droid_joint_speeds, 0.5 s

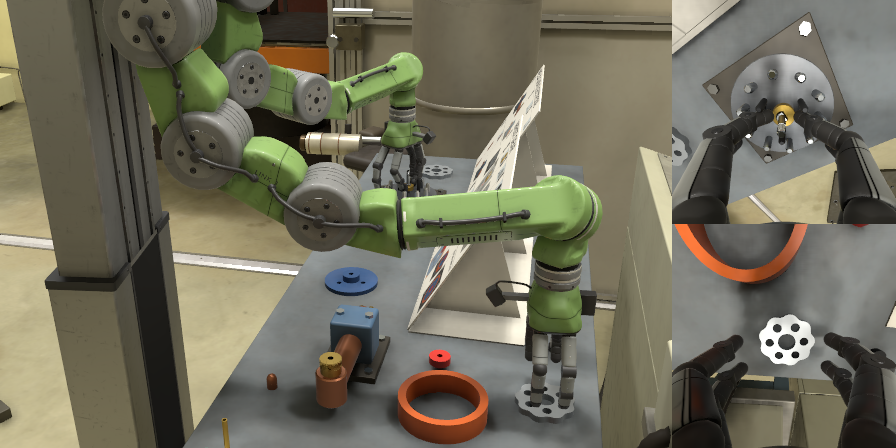R joints 0 15 33 49 139 120 52, 582 -200 56, 0 0 -100, 5 100 0, 90, tips 18 -53 146, 18 53 147, -18 53 147, -18 -53 147. L joints 52 -8 63 40 38 -115 37, 356 546 55, 0 0 -100, -64 -77 0, 21, tips 18 18 147, 18 -19 146, -18 -59 147, -18 59 146. Torso joints 829. Base. Camera 399 -1121 699, -11 91 -41, 99 11 -2

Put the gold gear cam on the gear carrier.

[0.00, 0.00, 0.00, 0.00, 0.00, 0.00, 0.00, 0.28, 0.000, 0.000, 0.000, 0.000, 0.000, 0.000, 0.000, 0.000, 0.000, 0.000, 0.000, 0.000, 0.00, 0.02, -0.05, -0.01, -0.03, 0.06, -0.03, 0.95, 0.000, 0.000, 0.000, 0.000, 0.000, 0.000, 0.000, 0.000, 0.000, 0.000, 0.000, 0.000, 0.000, 0.000, 0.000, 0.000]
